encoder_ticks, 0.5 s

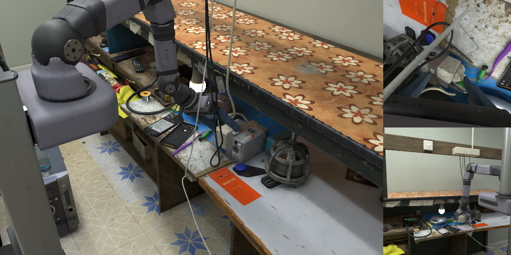R joints -19 69 105 40 -41 -40, 579 54 85, 67 -22 -71, -14 90 -41, 102. Torso joints 971. Camera -134 -799 787, 47 70 -54, 83 -56 0
1834,2838,3247,2508,1582,1589,102,971

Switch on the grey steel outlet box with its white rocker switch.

1820,2785,3253,2751,1700,1322,103,971
